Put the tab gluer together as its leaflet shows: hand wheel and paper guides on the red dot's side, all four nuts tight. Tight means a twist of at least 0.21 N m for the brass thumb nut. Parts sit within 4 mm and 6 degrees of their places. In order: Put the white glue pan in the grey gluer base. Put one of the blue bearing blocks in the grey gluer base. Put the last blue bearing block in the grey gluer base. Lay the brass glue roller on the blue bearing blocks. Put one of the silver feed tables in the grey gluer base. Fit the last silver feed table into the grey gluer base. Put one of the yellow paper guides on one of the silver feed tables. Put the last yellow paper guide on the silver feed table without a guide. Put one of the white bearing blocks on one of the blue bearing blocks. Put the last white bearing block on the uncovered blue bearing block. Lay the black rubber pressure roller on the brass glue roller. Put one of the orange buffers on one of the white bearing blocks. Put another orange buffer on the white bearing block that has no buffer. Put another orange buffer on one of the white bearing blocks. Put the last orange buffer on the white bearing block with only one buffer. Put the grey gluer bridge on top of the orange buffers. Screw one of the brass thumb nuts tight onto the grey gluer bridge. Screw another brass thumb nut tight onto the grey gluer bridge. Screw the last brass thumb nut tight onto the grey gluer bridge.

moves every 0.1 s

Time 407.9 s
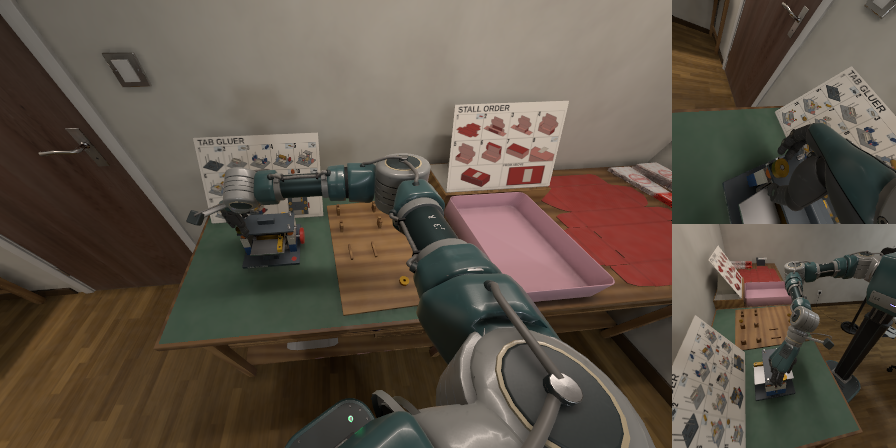C546 R428621361501600501430500571042t515518625i524575625m506576626r490540566l479539560e529564338 E470547

R500499500500465501500e510492501
R499498500500482502500
R499499499500495501500
hold
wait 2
R500499498t500506499i500495500m500494499
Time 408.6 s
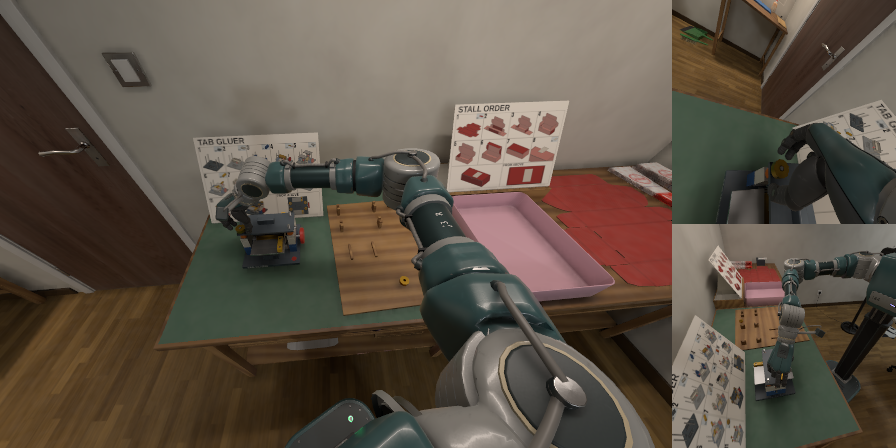C546 R428620361499600501407499538042t515518625i524575625m506576626r490540566l479539560e531562338 E470547

R500499497499500499500t500511499i500490500m500489499
Rt500512500i500488500m500488500
Rt500510500i500488500m500489500
Rt500508500i500495500m500501500
R501500498500501500500t500500499i499500500m500498499
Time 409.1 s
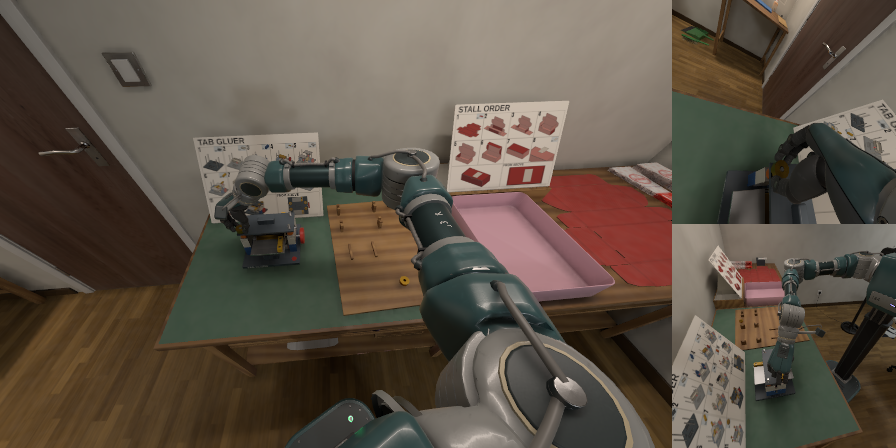C546 R428620361500600500407500538020t515529625i524562626m506565626r490540566l479539560e531562338 E470547

R501501498500506500500t501513496i498494498m500491497r500500498l500500499
R500501499500512500500t502522491i498488495m499485494r500500497l500500497
R500500499500515500500t503524491i498486495m499484493r500500497
R500500499500515500500t504527489i498486495m499483492r500500497l501500497
R500500499500515500500t505530488i497486495m499481492r500500497e496498500
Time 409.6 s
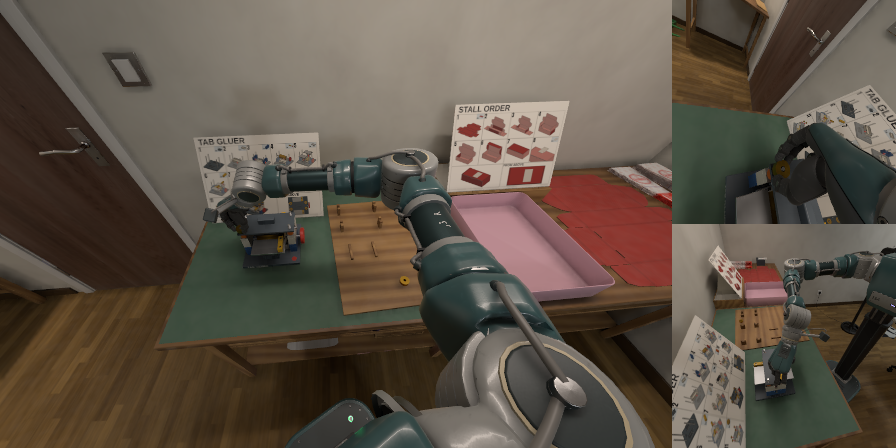C546 R428620361500600500416500555017t513531624i524561625m507565626r490540563l479539556e530562338 E470547

R501499499500516500500t507532486m499480491r500500497l501501498
R501499500500516499500r500500497l500500498
R501500500500516499500t510531486l500500498
R501500500500516500500t511531486i498487495r500501497l500500498
R502500500501515500500
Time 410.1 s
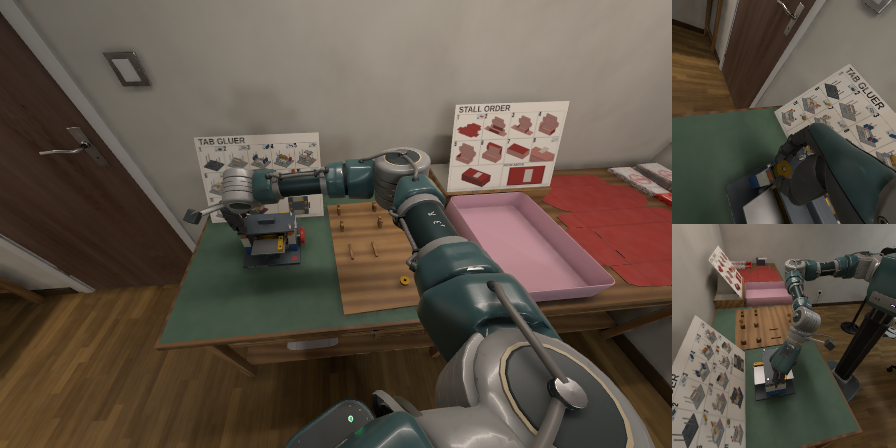C546 R428620361500600500432500574016t509532623i523559625m508567626r490540559l479540553e527562338 E470547

R502500500501510499500t514531486m497478489l500501498
R502499500500505499500t516530487m496477489r499501499
hold
Rt518530487i497489495r500501499l500501499
Ri497488495m502480491r500502499
